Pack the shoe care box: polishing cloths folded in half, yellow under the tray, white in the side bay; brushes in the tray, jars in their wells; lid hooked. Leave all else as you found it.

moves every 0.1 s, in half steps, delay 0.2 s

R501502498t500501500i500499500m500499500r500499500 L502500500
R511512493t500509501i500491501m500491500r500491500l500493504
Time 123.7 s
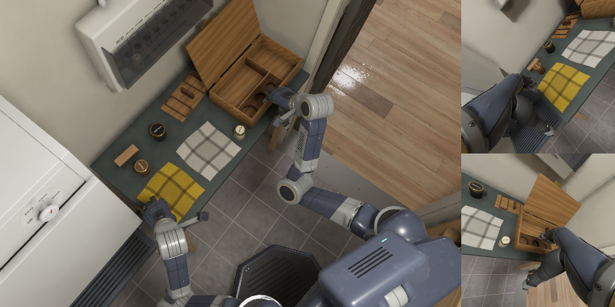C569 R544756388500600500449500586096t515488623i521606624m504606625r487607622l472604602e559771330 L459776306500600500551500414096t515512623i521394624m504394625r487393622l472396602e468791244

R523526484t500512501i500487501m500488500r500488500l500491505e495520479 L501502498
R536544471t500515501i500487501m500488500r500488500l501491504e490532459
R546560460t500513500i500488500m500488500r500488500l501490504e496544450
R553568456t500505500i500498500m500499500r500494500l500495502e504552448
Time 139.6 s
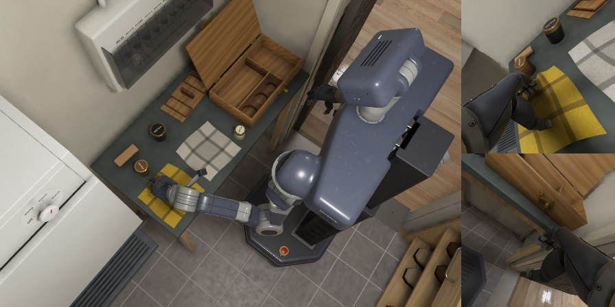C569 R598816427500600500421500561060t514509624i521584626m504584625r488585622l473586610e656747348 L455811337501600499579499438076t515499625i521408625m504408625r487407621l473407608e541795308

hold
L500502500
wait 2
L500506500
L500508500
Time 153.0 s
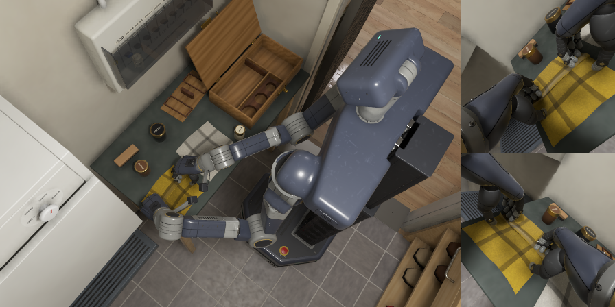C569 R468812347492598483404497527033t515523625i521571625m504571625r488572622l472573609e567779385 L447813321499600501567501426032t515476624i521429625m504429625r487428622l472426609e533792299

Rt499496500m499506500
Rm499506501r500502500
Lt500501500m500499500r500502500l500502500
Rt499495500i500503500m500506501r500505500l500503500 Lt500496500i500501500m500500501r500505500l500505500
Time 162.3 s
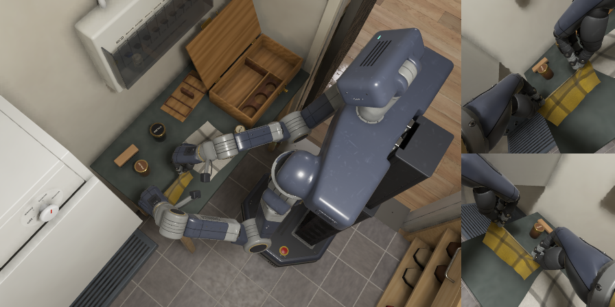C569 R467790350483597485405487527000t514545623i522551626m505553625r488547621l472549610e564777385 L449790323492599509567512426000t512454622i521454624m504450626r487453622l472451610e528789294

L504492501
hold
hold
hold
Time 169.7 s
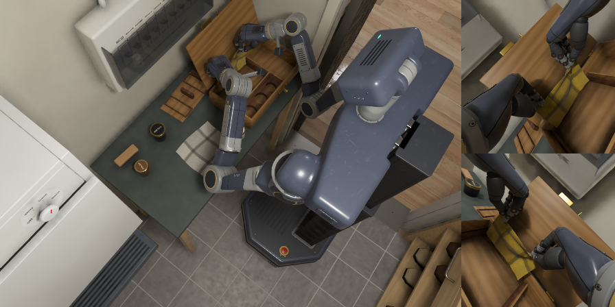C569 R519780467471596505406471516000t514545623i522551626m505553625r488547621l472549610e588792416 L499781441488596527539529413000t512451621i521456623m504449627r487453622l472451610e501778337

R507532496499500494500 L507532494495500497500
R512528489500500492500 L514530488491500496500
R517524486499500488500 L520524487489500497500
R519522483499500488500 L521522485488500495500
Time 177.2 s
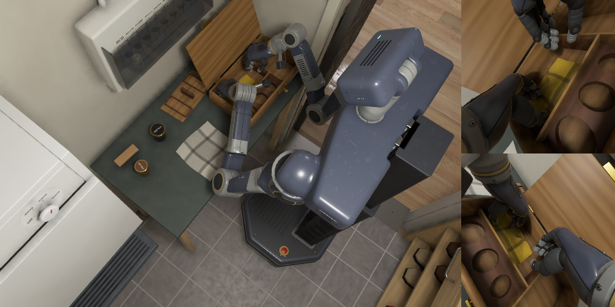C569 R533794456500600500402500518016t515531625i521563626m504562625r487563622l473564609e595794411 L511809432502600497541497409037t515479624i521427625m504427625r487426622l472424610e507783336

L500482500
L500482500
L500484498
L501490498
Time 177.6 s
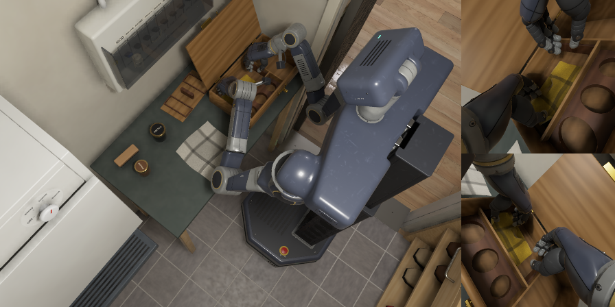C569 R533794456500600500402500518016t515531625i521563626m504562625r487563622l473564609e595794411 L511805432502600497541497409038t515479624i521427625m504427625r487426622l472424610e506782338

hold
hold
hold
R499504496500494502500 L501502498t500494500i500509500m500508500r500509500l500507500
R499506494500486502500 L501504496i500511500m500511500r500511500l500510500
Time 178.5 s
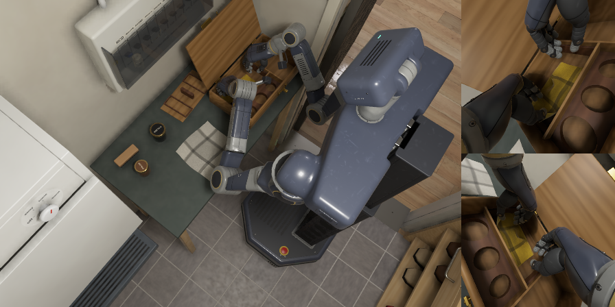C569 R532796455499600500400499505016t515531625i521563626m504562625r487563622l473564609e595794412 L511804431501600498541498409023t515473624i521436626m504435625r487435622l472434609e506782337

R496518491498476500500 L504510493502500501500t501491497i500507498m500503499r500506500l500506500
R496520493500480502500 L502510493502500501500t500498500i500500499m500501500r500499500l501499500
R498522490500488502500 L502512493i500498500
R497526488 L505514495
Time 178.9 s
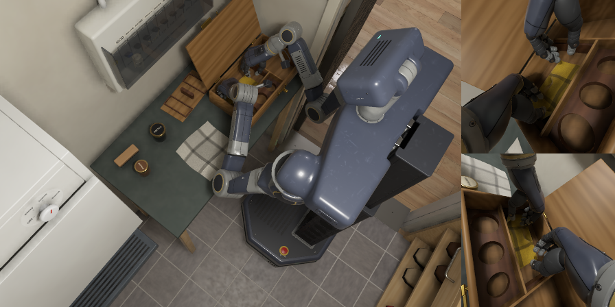C569 R530799453499600500401499486016t515531625i521563626m504562625r487563622l473564609e594794413 L511806430500600500541500409012t516466623i521441625m504438625r487441622l472439609e508784334

R497530488 L505514495
R498530492 L505512495
R501528494 L503508495
R501526496
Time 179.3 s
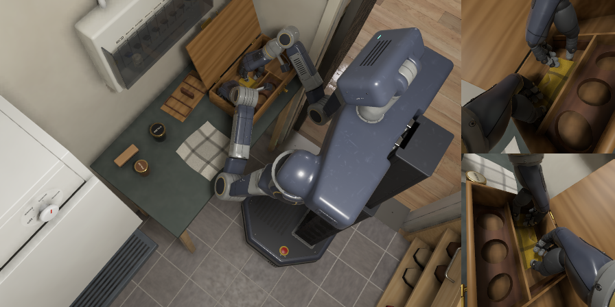C569 R530804452498600499402498483016t515531625i521563626m504562625r487563622l473564609e597795411 L512808429500600500541500409016t515469624i521438625m504438625r487437621l473435609e509785333

R501520498
R501514498
R501508498
R501504498
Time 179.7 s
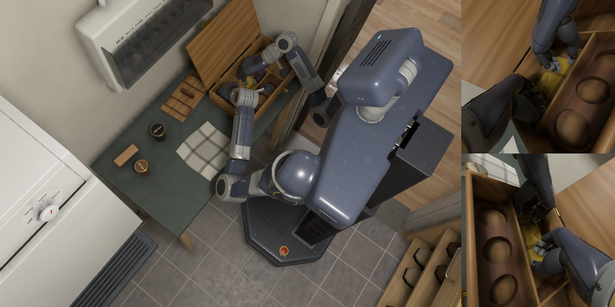C569 R529809451498600499402498483016t515531625i521563626m504562625r487563622l473564609e600795409 L512809429500600500540500409016t515468624i521438625m504438625r487437621l473435609e510786332

hold
hold
R502500501 L502502501
R503502505 L503502505
R504502509 L504502509
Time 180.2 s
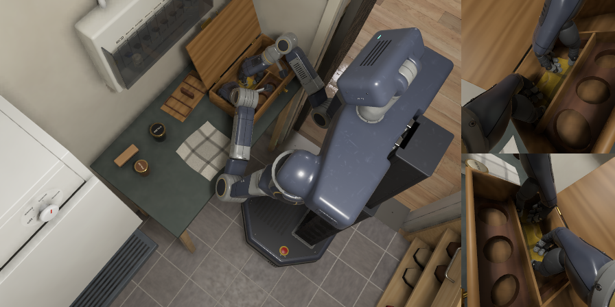C569 R529810451498600500402498483016t515531625i521563626m504562625r487563622l473564609e600796409 L512809429500600500541500409016t515468624i521438625m504438625r487437621l473435609e510786332

R505500511 L505500511e490490511
R505500513 L505500511
R505502513 L505500511
R505502513 L505500511
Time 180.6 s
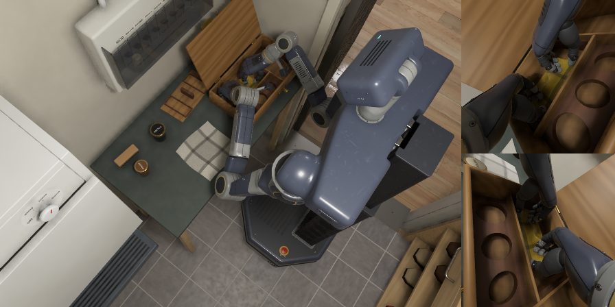C569 R530810453498600499402498483016t515531625i521563626m504562625r487563622l473564609e599795410 L513809431500600500541500409016t515469624i521438625m504438625r487437621l473435609e508784335

R505502511 L505498511
R507502511 L505500511
R506502509 L505500511
R504502507 L504500507
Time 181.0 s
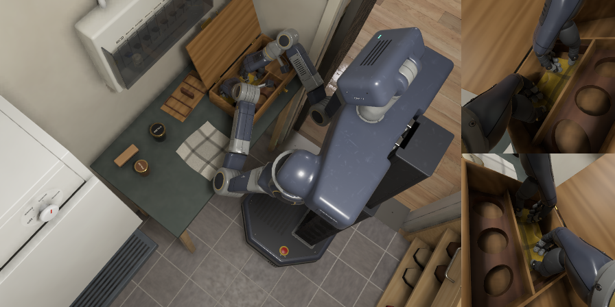C569 R531810456498600499402498483016t515531625i521563626m504562625r487563622l473564609e598795411 L513809433500600500541500409016t515469624i521438625m504438625r487437621l473435609e508783337

R503502505 L503500503
hold
hold
hold
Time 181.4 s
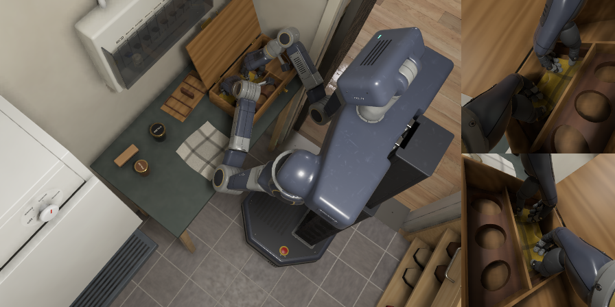C569 R532810458498600499402498483016t515531624i521563626m504562625r487563622l473564609e597795411 L514809435500600500541500409016t515469624i521438625m504438625r487437621l473435609e508782339

R501504498
hold
R500506498
R500508498
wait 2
L499502496
L496502493
L493500489
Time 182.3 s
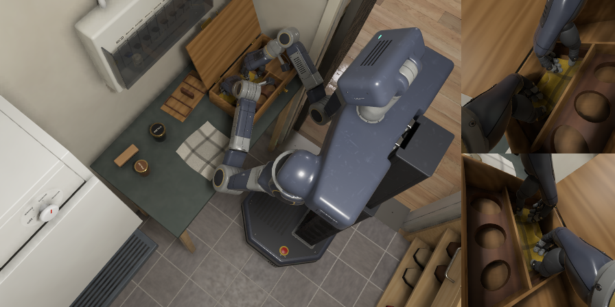C569 R531810458498600500401498483016t515531624i521563626m504562625r487563622l473564609e597795411 L514809435500600500541500409016t515469624i521438625m504438625r487437621l473435609e508782338

L490498486
L492496485
L493496487
L493492487t499501500
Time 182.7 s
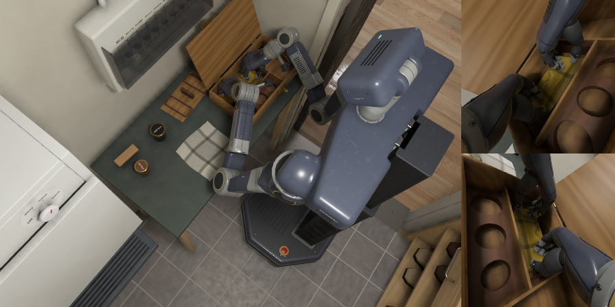C569 R531810458498600500401498483016t515531624i521563626m504562625r487563622l473564609e597795411 L512808433500600500541500409015t516468624i521438625m504438625r487437621l473435609e508783337

Rt499500500 L493490489
L496488493t498502500
L499486494
Rt499498500 L499484496t497503500
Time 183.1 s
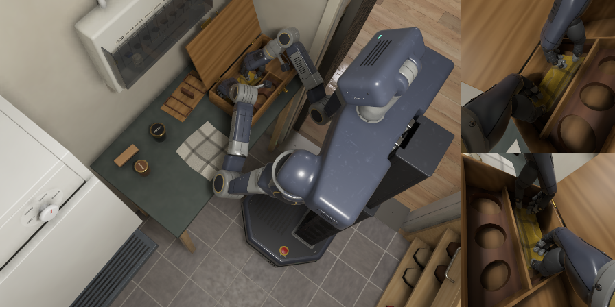C569 R531810458498600500402498483014t516533624i521563626m504562625r487563622l473564609e597795411 L511806431500600500541500409014t517467624i521438625m504438625r487437621l473435609e508783335

L500486498t496504501
Rt498496501 L500490498
Ri501499499 L500492498t496505501
hold
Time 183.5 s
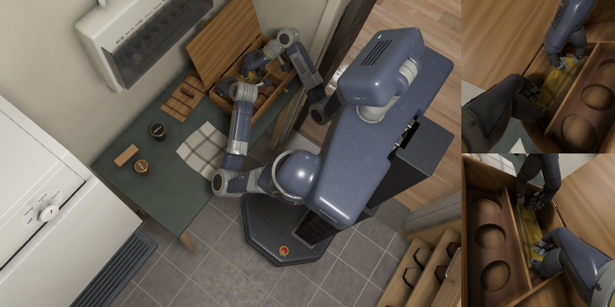C569 R531811458498600500402498483013t516534623i521563626m504562625r487563622l473564609e597795411 L511803431500600500541500409014t517467624i521438625m504438625r487437621l473435609e507783336

Rt498495501 Lt495505501
Rt498494501
Ri499501501
Rt497493502 Lt494504500
Rm499501500 L502502500502506501500
L504502499504514501500
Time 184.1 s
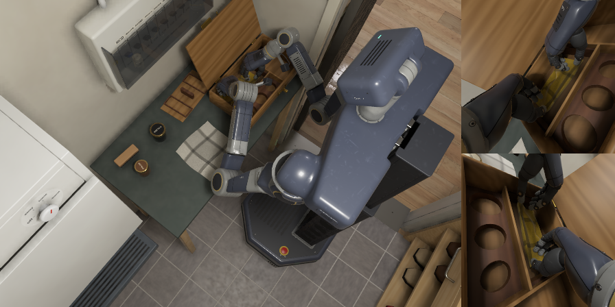C569 R531811458498600499402498483014t516533624i521562626m504562625r487563622l473564609e597795411 L511802431500600500541500409015t516468625i521438625m504438625r487437621l473435609e506782336

Rt497492501 L506500499506520501500
L506500499509524502500e496504476
Rt497492501 L506500499511528503500
L506500499511528502500t496505501
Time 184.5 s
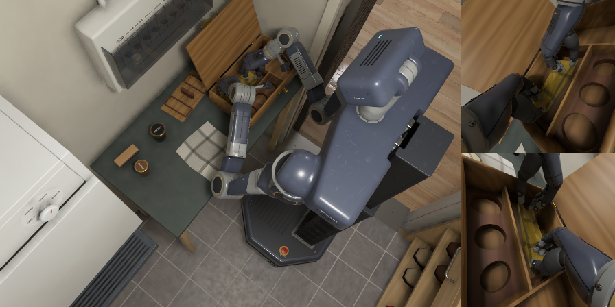C569 R531810458498600500402498483014t515533624i521562626m503563625r487563622l473564609e597795411 L512802431500600505528505404016t515468624i521438625m504438625r487437621l473435609e506783332

Rt497491502m501500500 L506500499511528502500
L506502499509528502500
L506502499509528502500
L503500497511528502500
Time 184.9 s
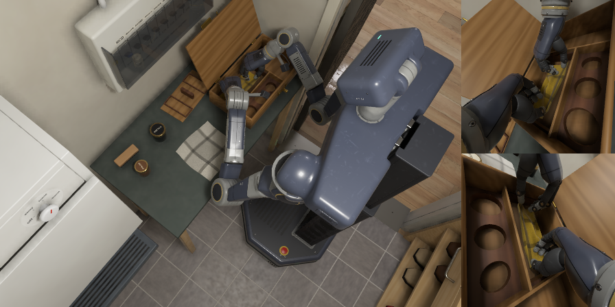C569 R531810458498600500402498483015t515532624i521562626m504563625r487563622l473564609e597795411 L513802431500599513508513401017t514470625i521438625m504438625r487437621l473435609e506784328

Rt497491501 L503500497512528499500t498503500
L503502497512528497500
L503502495512528497500
L503500495512528497500t499503500e489494482
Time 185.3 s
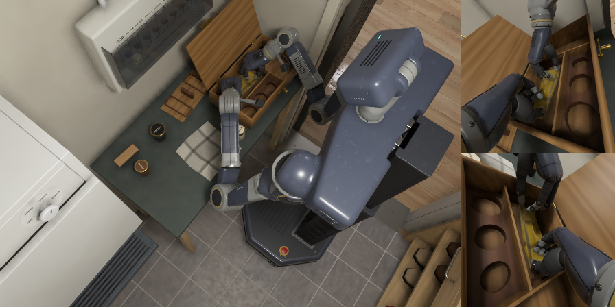C569 R531810457498600500402498483016t515531624i521562626m504563625r487563622l473564609e597795411 L514801431503598520490520402017t513469624i521438625m504438625r487437621l473435609e506784325

L501500496512526497500t499503501e488492486
L501502496512526497500t500503501
L501500496513526495500
Rt497493501 L501500496513526495500
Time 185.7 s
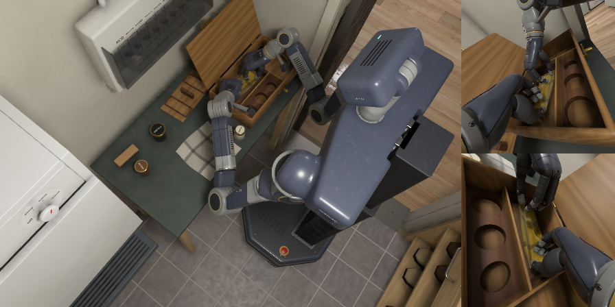C569 R531810458498600500402498483017t515530624i521562626m504563625r487563622l473564609e597795411 L514801431510596527472528408017t513469624i521438625m504438625r487437621l473435609e504783321

L501500498512526497500t500502500
R504508501t497494501 L501500498510522498500
L501500498507518496500t500501500
Rt498494501 L501500498505512497500t501501500
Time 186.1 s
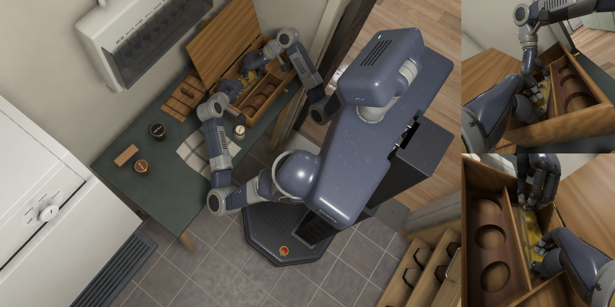C569 R531810458498600500402498483017t515530624i521562626m504563625r487563622l473564609e597795411 L515801431518593533456537419017t514470624i521438625m504438625r487437621l473435609e504783321

L500502500504506499500
Rt498495501 L502502500
Lt500501501
hold
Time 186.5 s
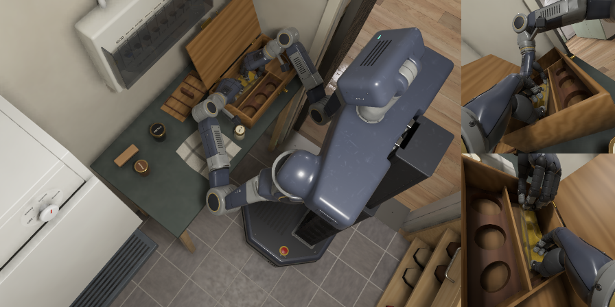C569 R531810458498600500402498483017t515530624i521562626m504563625r487563622l473564609e597795411 L515801430522591535450541424017t515469624i521438625m504438625r487437621l473435609e503782322

hold
Rt498495501
hold
L502504500
Lt500500499
Rt498496501
hold
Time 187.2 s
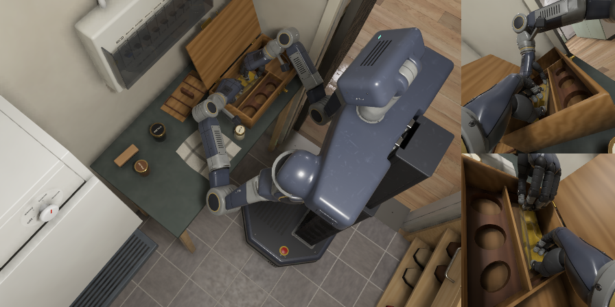C569 R531810458498600500402498483017t515531624i521562626m504563625r487563622l473564609e597795411 L515801430522591534450541423016t515469624i521438625m504438625r487437621l473435609e503782321

hold
R504510501
R504514501t499496501 Lt500501501
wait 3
L498500499
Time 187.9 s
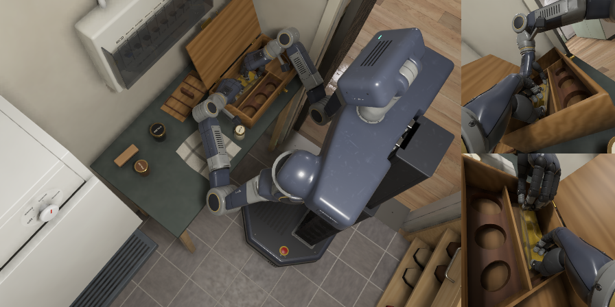C569 R531810458498600500402498483016t515531625i521563626m504563625r487563622l473564609e597795411 L515801430522591534450541423016t515469625i521438625m504438625r487437621l473435609e503782321

L497496495
L496492493
L494490491
L491490490t499502500
L491490490
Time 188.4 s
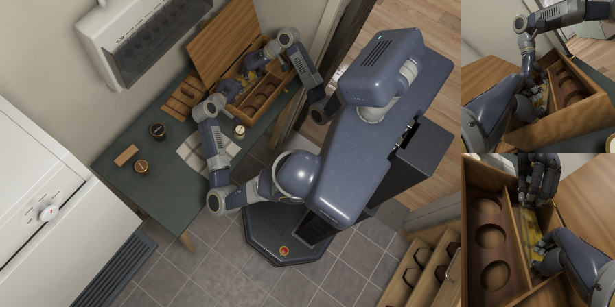C569 R531810458498600500402498483016t515532625i521563626m504563625r487563622l473564609e597795411 L515799429522591534450541424014t515467624i521438625m504438625r487437621l473435609e503782321

L491488490t499505501
Rt497494501 L491490490t499507501
Rt496493501i501500500 L491492490t499509501
Rt496491501 L492494492t499510502
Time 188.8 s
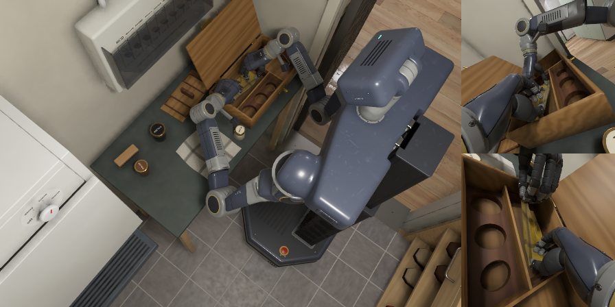C569 R531810458498600500402498483014t517534624i521563626m504563625r487563622l473564609e597795411 L513797428522591535450541424011t516463623i521438625m504438625r487437621l473435609e503782320

Rt495490501i500499499 L495496495t498512502
Lt498512503
Rt494489501m499500500 Lt498513503
Rt496491502r500498500l500498500 Lt499513503
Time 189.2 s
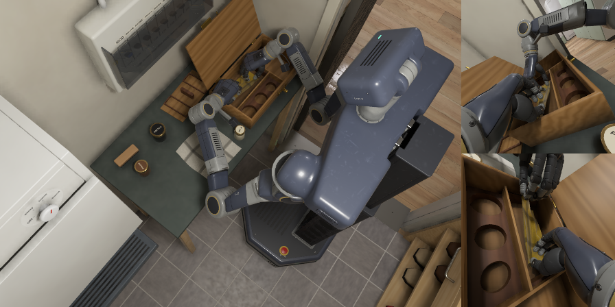C569 R531811457498600499402497483013t517535623i521563626m504563625r487563622l473564609e597795411 L513796427523591535450541424011t515464623i521438625m504438625r487437621l473435609e502782319

Rt498500501i500498500m500499500r500495500l500495500 Lt499513502
Rt499507499i500495499m500497499
Rt499510497i499492498m500496499 Lt499512502
Rt499506498r500498500l500498500
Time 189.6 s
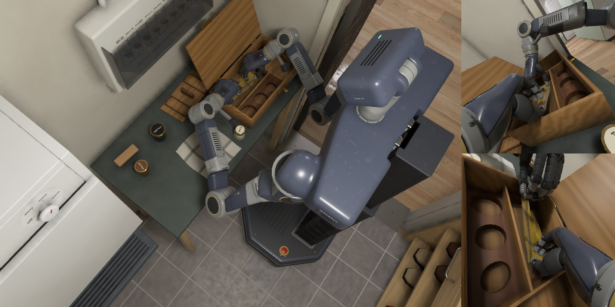C569 R531811457497600499402497483010t518537623i521563625m504562625r487559622l473561609e598795411 L513796427523591535450542424015t515468624i521438625m504438625r487437621l473435609e502782319

Rt499499500i499494499
Rt499495502i500496500r500498500l500498500 Lt499511501
Rt499494503i500497500m500501501
Rt499495502
Rm500500501r500499500l500499500
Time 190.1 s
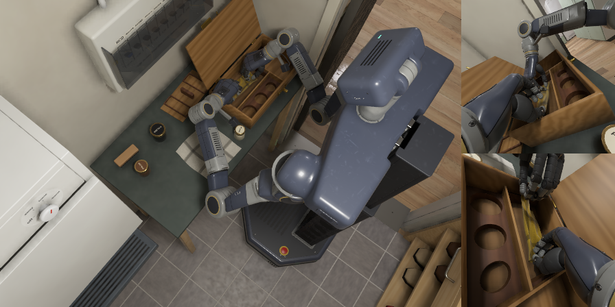C569 R531811458497600499402497482004t516541622i521561626m504558624r487556622l473558609e598795411 L513796427523591535450541424016t515469625i521438625m504438625r487437621l473435609e502782319

Rr500498500l500498500
Rt499496501
hold
Lt500511501
hold
Rt499496501i500497499
hold
hold
Lt500511502
hold
Ri499498500
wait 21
Rt499493501i500501499m500504500r500509500l500509500
hold
hold
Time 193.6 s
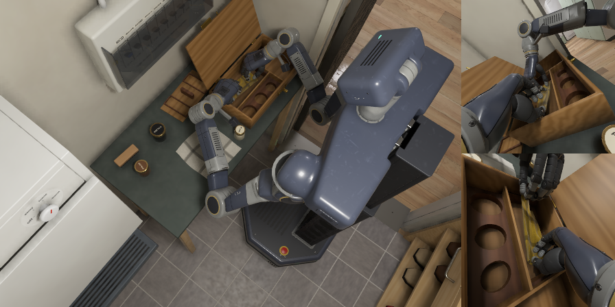C569 R531811457497600499402497482007t516538623i521562626m504559625r487554622l473556609e598795411 L513796427523591535450541424016t515469624i521438625m504438625r487437621l473435609e502782320

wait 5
Lt499510502
hold
hold
hold
R504514501
R504518501
